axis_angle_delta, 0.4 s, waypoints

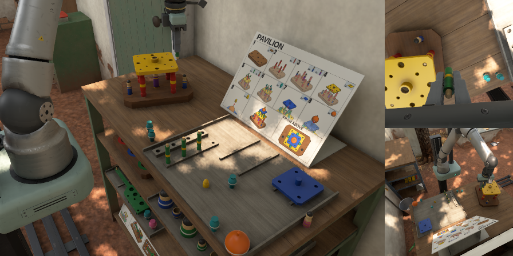R 552 167 1100, 0 -1 -100, -36 -93 1, 13. Base. Camera -2 -743 1533, 46 67 -59, 83 -56 0

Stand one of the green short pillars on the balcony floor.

position: 2.3 14.6 -1.0; rotation: 0.85 -0.46 0.24 0.2; gripper: 0.9
base: 0.0 0.0 0.0
